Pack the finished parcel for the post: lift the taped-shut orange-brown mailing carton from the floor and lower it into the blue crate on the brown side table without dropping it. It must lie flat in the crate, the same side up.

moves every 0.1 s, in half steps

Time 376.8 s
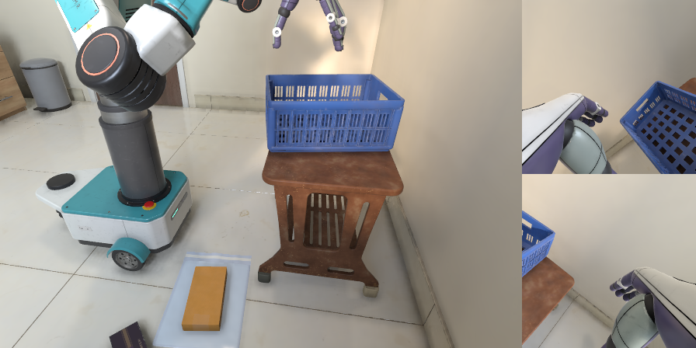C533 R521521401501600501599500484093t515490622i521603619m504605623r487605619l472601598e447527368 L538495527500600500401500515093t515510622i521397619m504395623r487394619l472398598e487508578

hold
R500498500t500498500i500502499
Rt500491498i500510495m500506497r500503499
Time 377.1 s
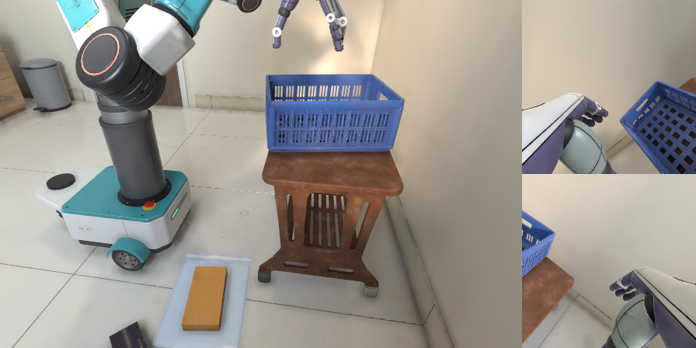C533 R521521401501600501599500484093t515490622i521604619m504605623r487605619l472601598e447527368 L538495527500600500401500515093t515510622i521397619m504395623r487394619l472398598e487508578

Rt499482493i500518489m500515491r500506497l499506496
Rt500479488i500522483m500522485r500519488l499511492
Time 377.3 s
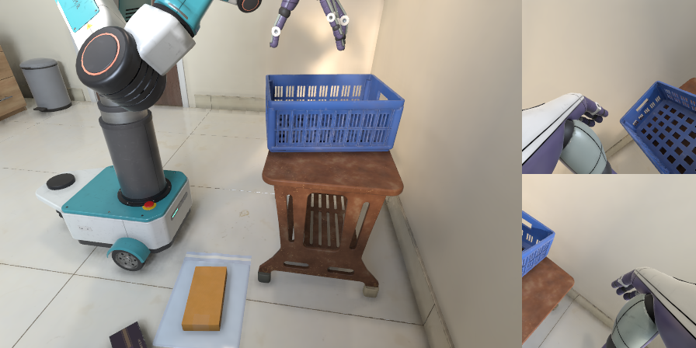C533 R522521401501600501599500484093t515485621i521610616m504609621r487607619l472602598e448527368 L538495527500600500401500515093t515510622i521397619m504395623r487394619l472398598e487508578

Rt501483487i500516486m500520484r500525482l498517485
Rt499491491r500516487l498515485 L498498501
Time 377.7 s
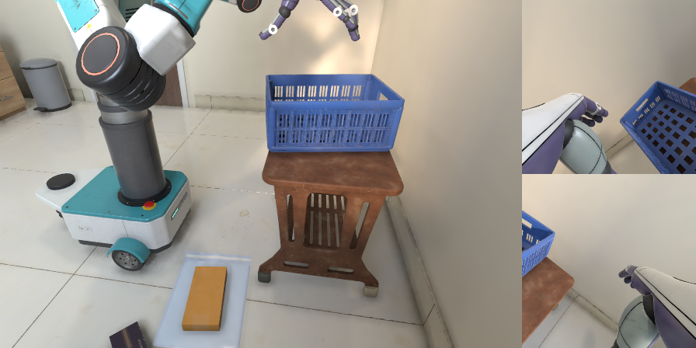C533 R522521401501600501599500484093t514465608i521629601m504631604r487630603l469620582e448527368 L538495527500600500401500515093t515510622i521397619m504395623r487394619l472398598e487508578

Ri500501498l499503495
R497504499t500500499i500496503m500497502r500497502l501498503
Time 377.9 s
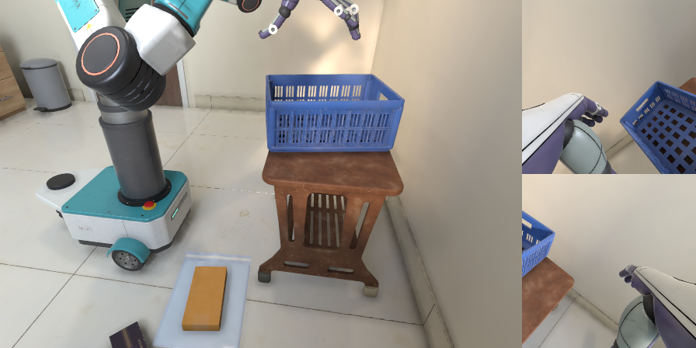C533 R522521401501600501599500484093t515463606i521630600m504632603r487631601l469622579e448527368 L538495527500600500401500515093t515510622i521397619m504395623r487394619l472398598e487508578

R488522501t500504502i500494505m500494505r500494505l502496505e475496481
R478546500e454500471
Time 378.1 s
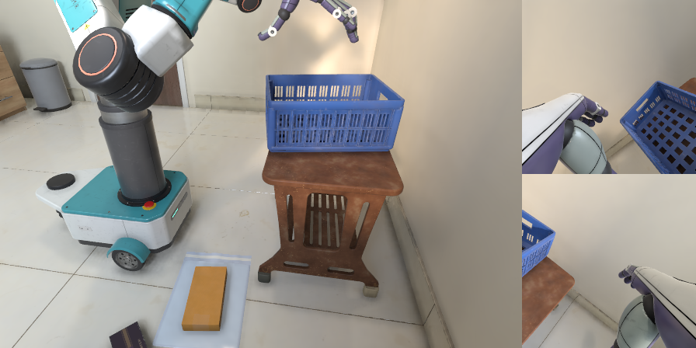C533 R521523401501600501599500484093t515464606i521627602m504629605r487628603l469620582e445526366 L538495527500600500401500515093t515510622i521397619m504395623r487394619l472398598e487508578

R464570500t500505503i500495504m500495504r500496504l501497504e436518476 L499498498
R456586503500498500500t500506504i500496504m500496504r500497503
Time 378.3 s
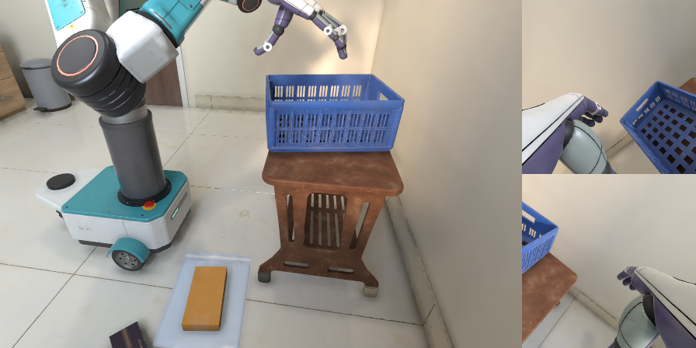C533 R517531401501600501599500484093t515467608i521624605m504626608r487626606l470618584e439528363 L538495527500600500401500515093t515510622i521397619m504395623r487394619l472398598e487508578

R451596502498498501500t500503502i500499500m500499500
R450598500t500511507i500495503m500497502
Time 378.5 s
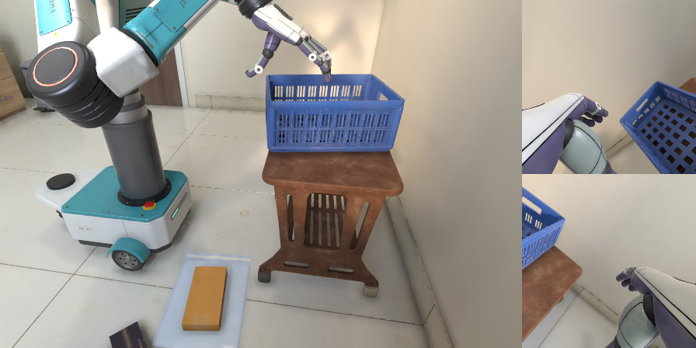C533 R512541402500600501599500485093t515470610i521622606m504624610r487624607l470617585e430532362 L538495527500600500401500515093t515510622i521397619m504395623r487394619l472398598e487508578

R451596499499498503500t500501500i500500501m501500500e417526498
R453592498499496503500t500506504i500497503m500498502e420524503
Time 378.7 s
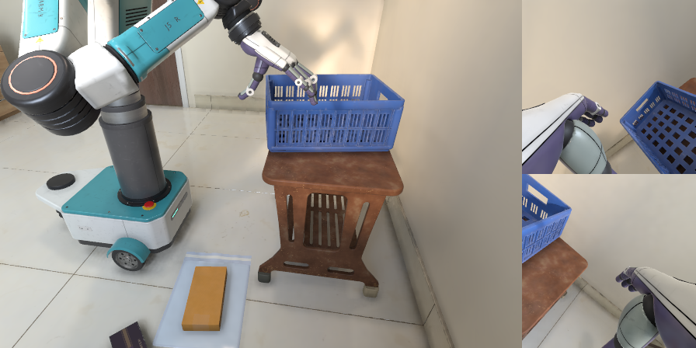C533 R507552402500600500599501485093t515475613i521620608m504623610r487623608l470617585e420534361 L538495527500600500401500515093t515510622i521397619m504395623r487394619l472398598e487508578

R454592500t500497498i500501500m500500501e423516501
R453592502498498501500i500501499
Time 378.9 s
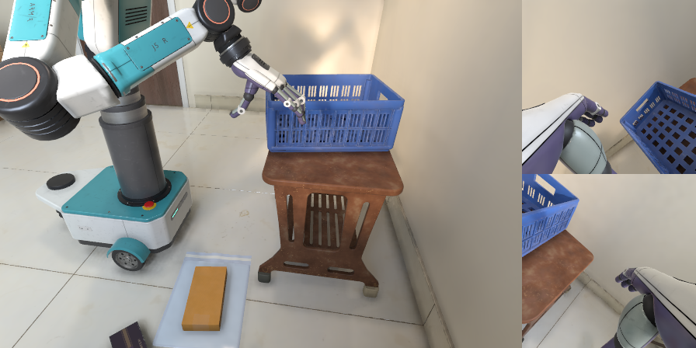C533 R503559401499600500599501486093t515475613i521620608m504623611r487623608l470617585e412536361 L538495527500600500401500516093t515510622i521397619m504395623r487394619l472398598e487508578

R453592502498498501500
R454592500498496501500t500498499
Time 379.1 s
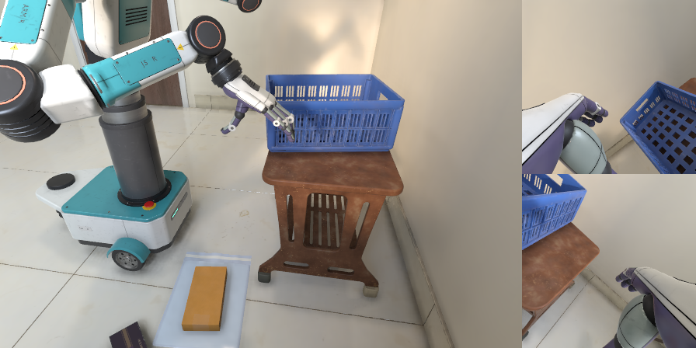C533 R497572402499600500599501487093t515473611i521621607m504623611r487623608l470617585e405537362 L538495527500600500401500515093t515510622i521397619m504395623r487394619l472398598e487508578

R456594499499496503500
R457594500499498503500
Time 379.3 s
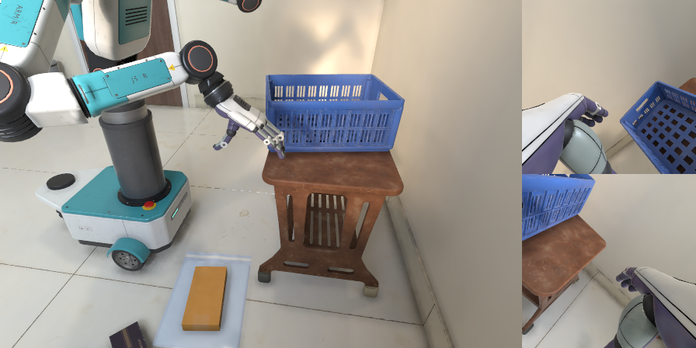C533 R492582401498600499599502489093t515472611i521622607m504623611r487623608l470617585e398537362 L538495527500600500401500515093t515510622i521397619m504395623r487394619l472398598e487508578

R455592501498498501500
R453592502498496501500
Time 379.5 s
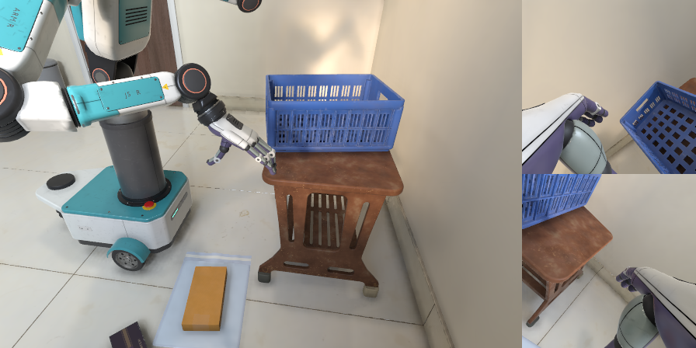C533 R487592402497600499599503490093t515472611i521622607m504623611r487623608l470617585e393539364 L538495527500600500401500515093t515510622i521397619m504395623r487394619l472398598e487508578

R453594505498496501500
R456594506497496502500
